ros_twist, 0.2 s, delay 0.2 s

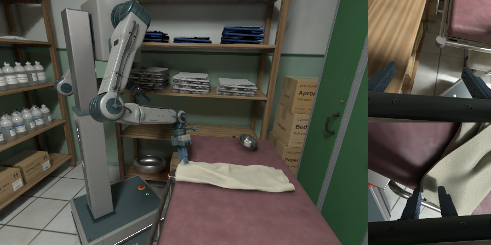R 203 -423 709, -6 -34 -94, -5 -94 34, 28. L 312 145 872, 57 -45 -68, -62 -78 0, 110. Camera -334 -1102 1199, 59 74 -33, 79 -61 2

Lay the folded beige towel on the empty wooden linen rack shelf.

right_twist: {linear: {x: -0.001, y: 0.083, z: 0.011}, angular: {x: 0.54, y: 0.01, z: -0.25}}
right_gripper: {position: 0.034}
left_twist: {linear: {x: 0.000, y: 0.000, z: 0.000}, angular: {x: 0.00, y: 0.00, z: 0.00}}
left_gripper: {position: 0.110}
